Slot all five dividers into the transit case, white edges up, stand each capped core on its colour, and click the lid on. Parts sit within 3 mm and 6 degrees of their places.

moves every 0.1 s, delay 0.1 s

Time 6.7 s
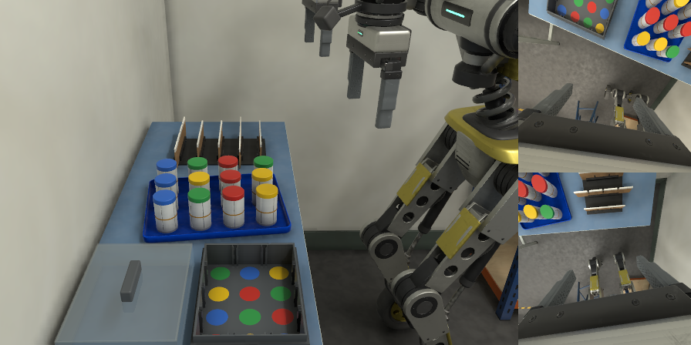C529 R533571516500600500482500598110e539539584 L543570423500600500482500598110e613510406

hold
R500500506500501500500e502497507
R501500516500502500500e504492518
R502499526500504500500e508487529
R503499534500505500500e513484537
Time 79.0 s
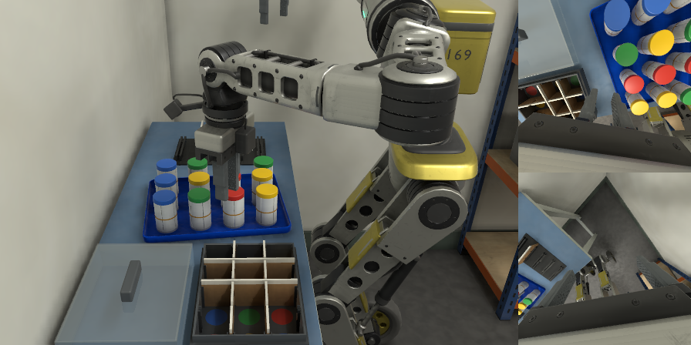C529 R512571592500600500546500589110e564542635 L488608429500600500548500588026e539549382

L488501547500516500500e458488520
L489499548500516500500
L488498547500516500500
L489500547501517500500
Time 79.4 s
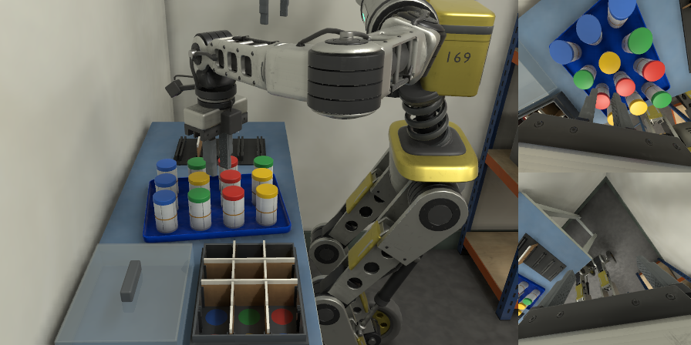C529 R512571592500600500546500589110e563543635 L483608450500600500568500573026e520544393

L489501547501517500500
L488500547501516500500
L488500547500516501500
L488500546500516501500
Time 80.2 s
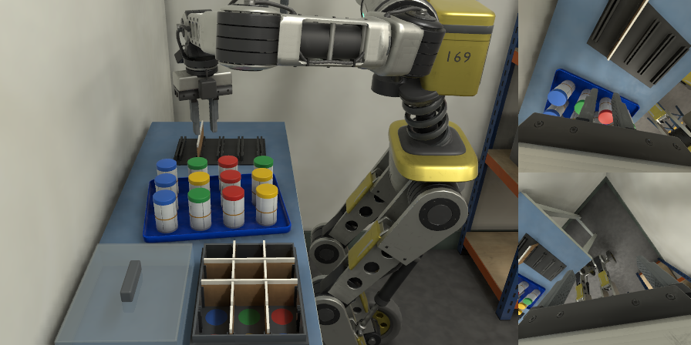C529 R512571592500600500546500589110e563542635 L472608492501600500595499531026e495543427

L488501544500516501500
L488504542501515501500e491502541
L491514534500512500500
L494523525500508500500
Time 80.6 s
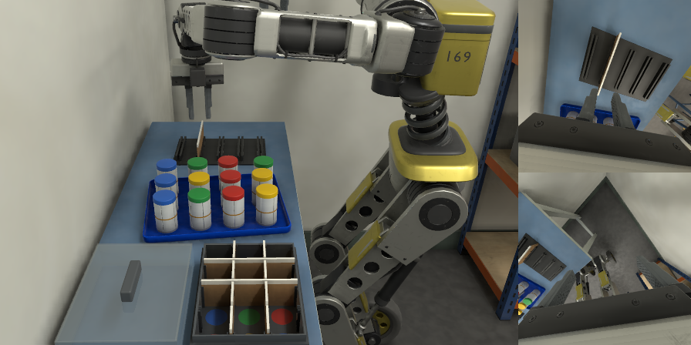C529 R512571592500600500546500589110e564542635 L467609511501600500600499508026e490545445

L496526513501504501500
L498524504
L500523500
L500522499500500500500
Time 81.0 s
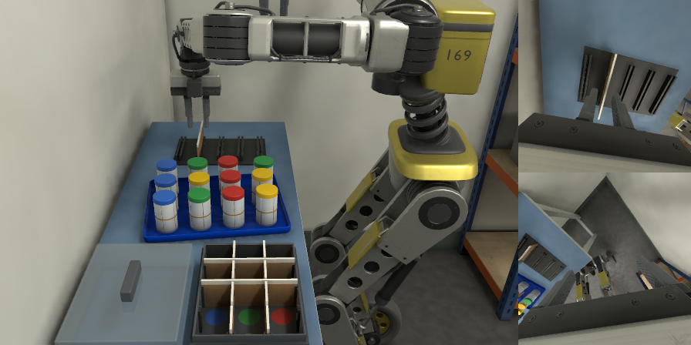C529 R512571592500600500546500589110e564542635 L466620516500600500600500503026e490551449

L500519500
L501515500
L501508500
L500503500
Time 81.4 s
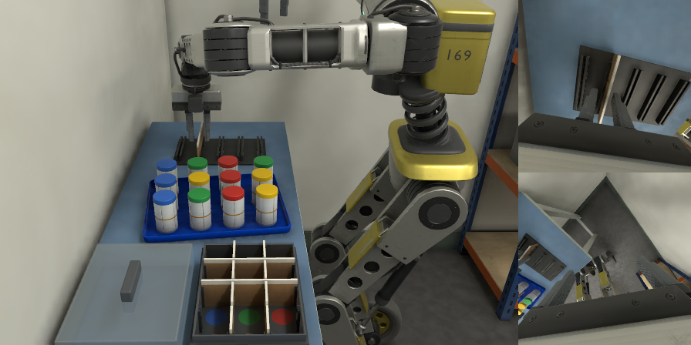C529 R512571592500600500546500589110e564542635 L466628516501600500600499503026e490555450

hold
hold
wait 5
L501500500500500500486
L502501500500500500483
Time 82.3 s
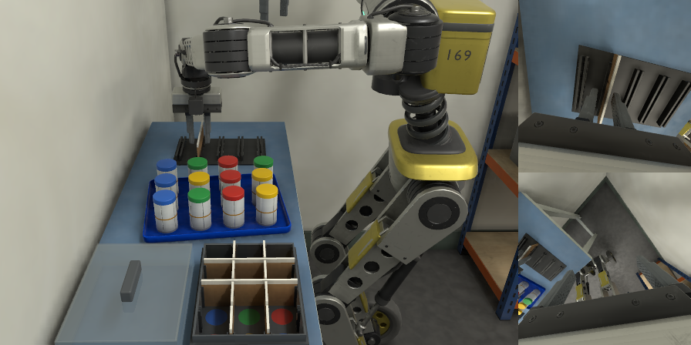C529 R512571592500600500546500589110e564542635 L467628516500600500600500503018e490555450

hold
hold
L500500500500500500492
hold
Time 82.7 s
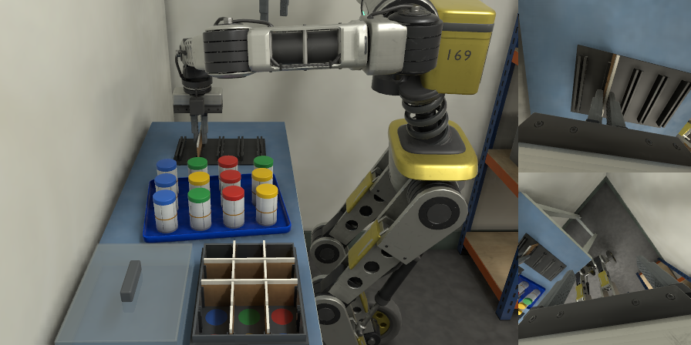C529 R512571592500600500546500589110e564542635 L467628516500600500600500503002e490555450

hold
hold
L500493500
L501485501
Re500501500 L501477501e500484499
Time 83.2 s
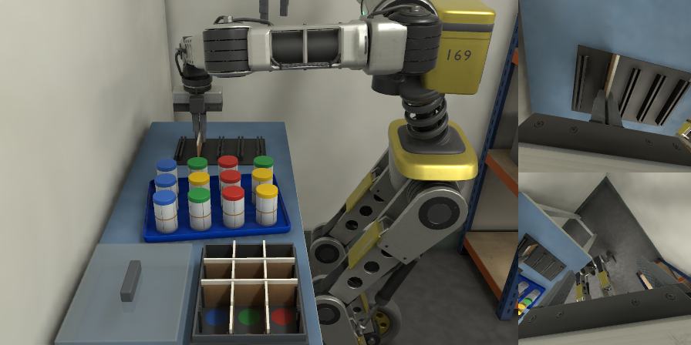C529 R512571592500600500546500589110e564542635 L467625516500600500600500503002e490554450

L501471501
L500467499
L500467496
L503470486500496500500
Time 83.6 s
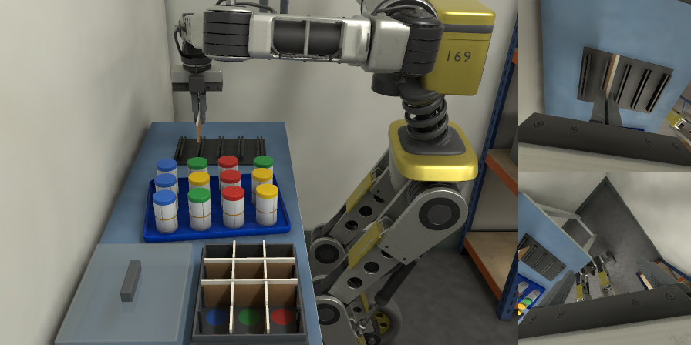C529 R512571592500600500546500589110e564542635 L467612516500600500600500503002e490546448

L506474475500492500500
L508484463500488500500
L509494457500486500500e510492457
L510499454500486499500
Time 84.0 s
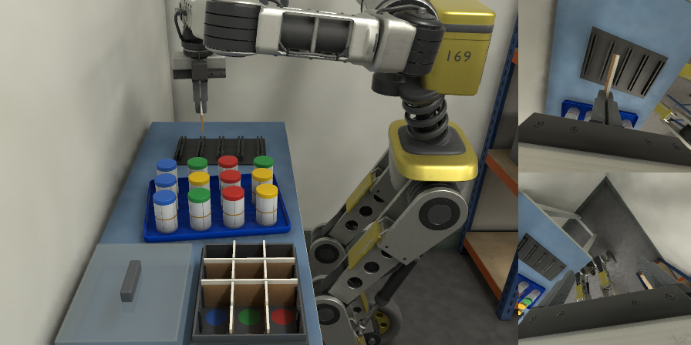C529 R512571592500600500546500589110e564542635 L470604501499600501598501519002e493541432

L511500454501485499500
L511501453500485500500
L511500453500485500500
L511500454500485500500e526499460
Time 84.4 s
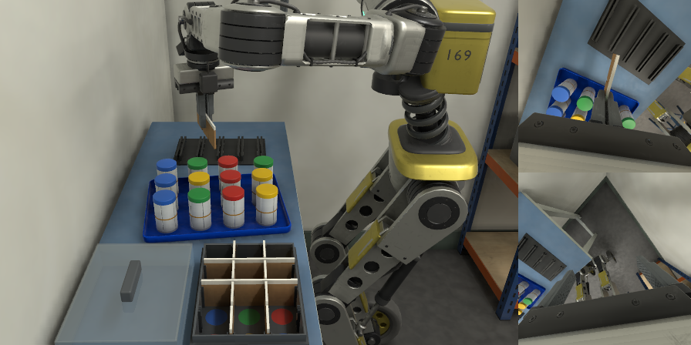C529 R512571592500600500546500589110e564542635 L475604480499600502591500541002e502542413

L510500454500485500500
L510500454500485500500
L510500453500485500500
L511500453500485500500
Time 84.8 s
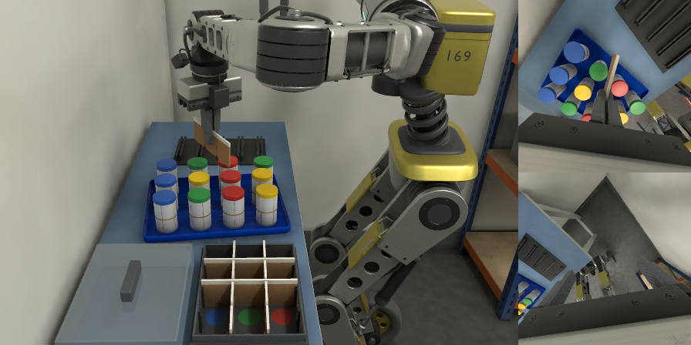C529 R512571592500600500546500589110e564542635 L480604460498600502580500561002e516543396

L511499453501485500500
L511499453501486500500
L511499454500486500500
L510500454499485500500
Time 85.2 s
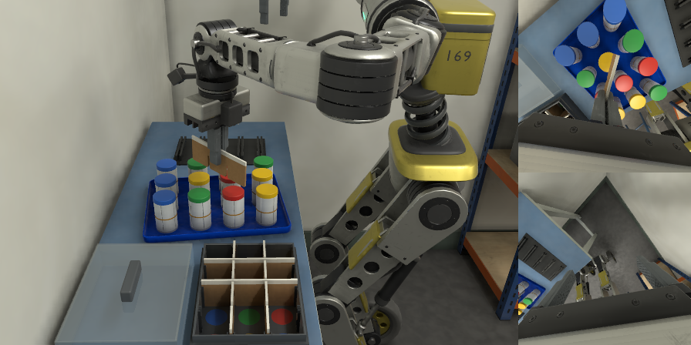C529 R512571592500600500546500589110e564542635 L485604439497600503564499577002e534548384

L510500453500485500500
L511501453500485500500
L511501453500485501500
L511501452500485501500
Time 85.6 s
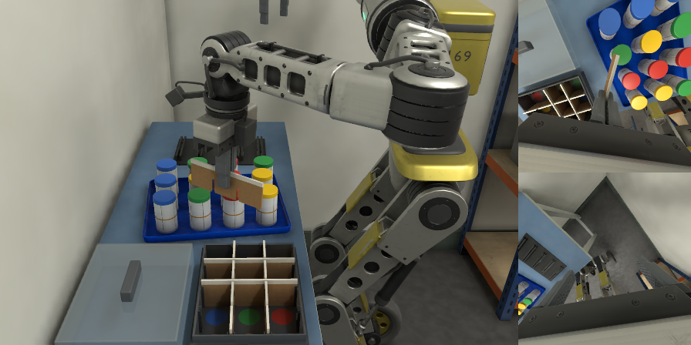C529 R512571592500600500546500589110e564542635 L490604419496600503545500589002e553552378

L512500452500485500500e535512498
L511499453500485500500
L510498453499485501500
L510499452499485500500
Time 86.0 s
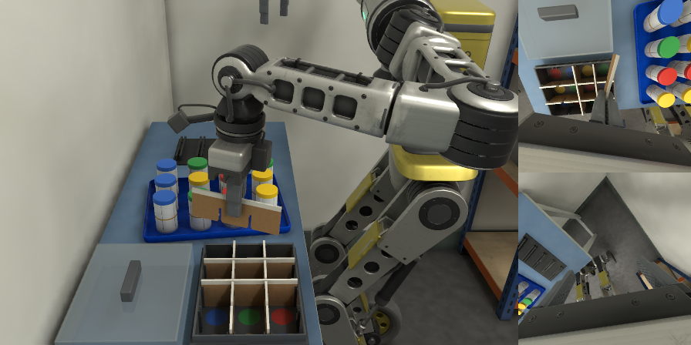C529 R512571592500600500546500589110e564542635 L494604398494600502523500597002e567557378

L510499453500485500500
L510501455500486501500e517507502
L511505459499487501500
L508514472499491500500
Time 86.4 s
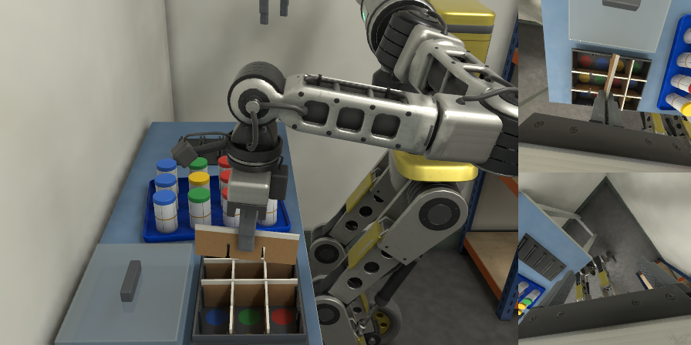C529 R512571592500600500546500589110e564543635 L499605378493600501502499600002e575559379

L503522486500495500500
L500521495
L500515498
L500508500
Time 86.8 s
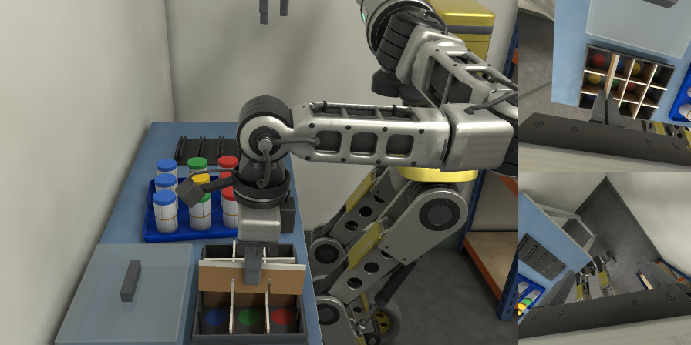C529 R512571592500600500546500589110e563542635 L500613374493600500497499600002e576559379

hold
hold
hold
L500500500
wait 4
L499502500
L498503500
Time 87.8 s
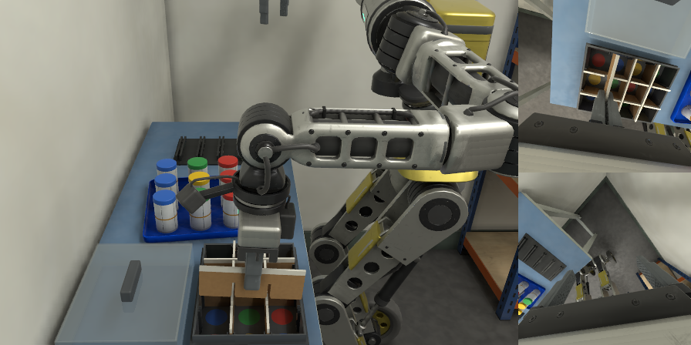C529 R512571592500600500546500589110e563542635 L500614374493600500497499600002e576559379

L498504499
L499505499e500505501
L499505499499500501500
L498505499
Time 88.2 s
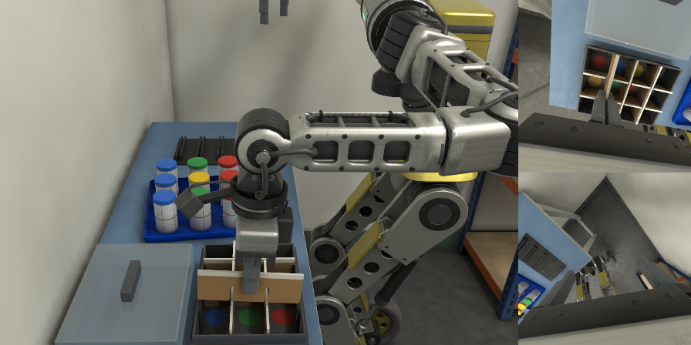C529 R512571592500600500546500589110e564541635 L499615374493600500498499600002e575560379

L500506500500500500500
L500506500
L501505500
L501504500
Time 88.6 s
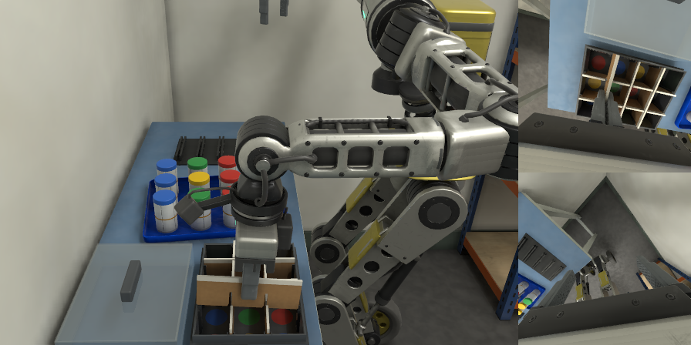C529 R512571592500600500546500589110e564542635 L499618374492600500498500600002e575560379

L501504500500500499500
L501503500500500498500
L500503500500500498500
L500503500500500498500
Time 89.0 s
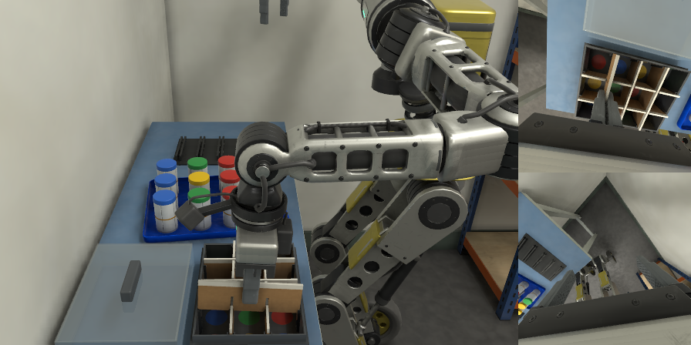C529 R512571592500600500546500589110e564542635 L499619374494600500497500600002e574560379

L500502500500500498500
L499502500500500498500
L499503500500500498500
L500504500500500498500
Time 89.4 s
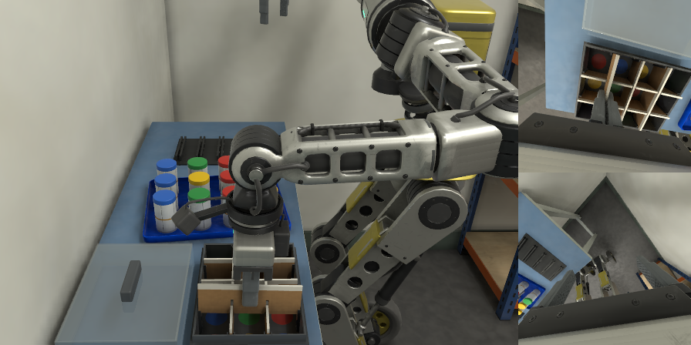C529 R512571592500600500546500589110e564542635 L499621374497600500497500600002e572559378

L500505500500500498500
L499507500
L499508500
L500509500
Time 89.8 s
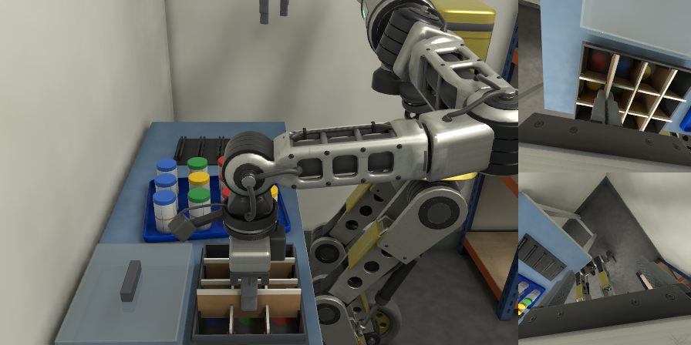C529 R512571592500600500546500589110e564542635 L499623374499600500497500600002e571558378

L500509500
L500509499
L500508499
L500507500
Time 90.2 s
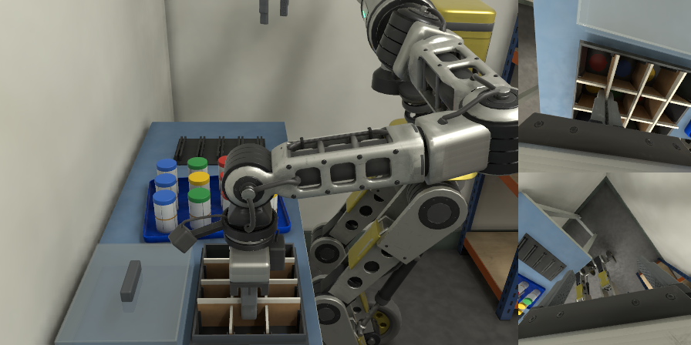C529 R512571592500600500546500589110e564542635 L499627374499600500498500600002e570558378

L500505500
hold
hold
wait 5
L500501500500500500524
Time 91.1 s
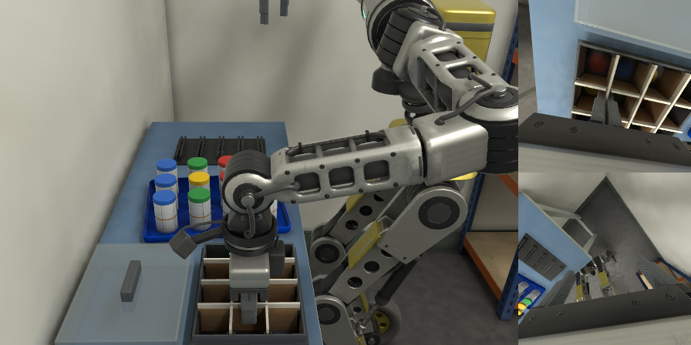C529 R512571592500600500546500589110e564542635 L499628374500600500497500600002e570558378

hold
L499500500
hold
hold
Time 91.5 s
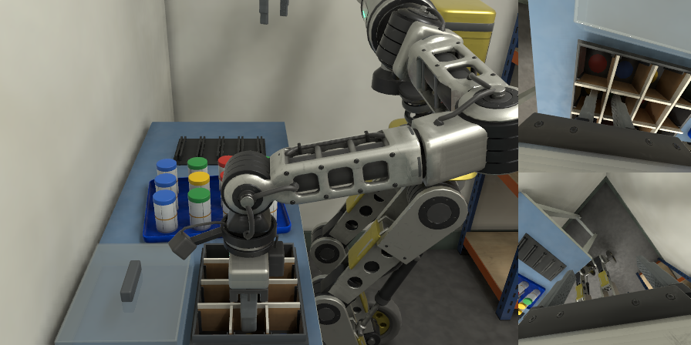C529 R512571592500600500546500589110e564542635 L499629374500600500497500600026e569558378

hold
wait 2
L501494500
L501486500
L500480500
